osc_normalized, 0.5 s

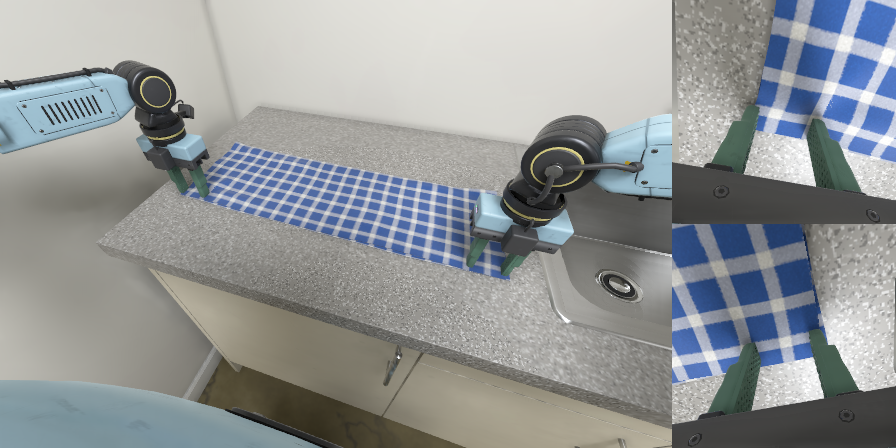R 436 -137 15, 0 0 -100, -1 -100 0, 44. L 452 461 16, 0 -1 -100, 0 -100 1, 44. Camera 97 24 396, 66 21 -72, 30 -95 0

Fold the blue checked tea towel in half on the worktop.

[-0.082, 0.001, 0.236, 0.000, 0.000, 0.000, 0.20, -0.085, 0.000, 0.239, 0.000, 0.000, 0.000, 0.21]
